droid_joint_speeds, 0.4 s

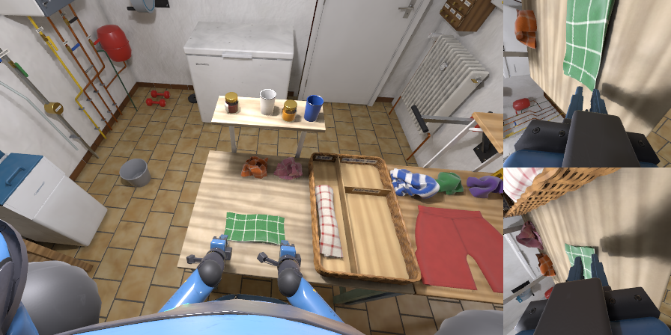R joints -42 -25 103 -36 -50 149, 362 -95 51, 67 0 -74, -74 0 -67, 18. L joints -29 -30 105 -29 -41 -45, 361 144 51, 67 0 -74, -74 0 -67, 18. Torso joints 802. Base. Head 6 54. Camera 103 7 918, 58 6 -81, 10 -99 0

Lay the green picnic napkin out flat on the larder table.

[0.07, 0.06, 0.05, 0.23, -0.08, -0.48, 0.40, 0.16, 0.00, 0.10, 0.20, -0.07, -0.13, 0.49, 0.000, 0.000, 0.000, 0.000, 0.00, 0.00]
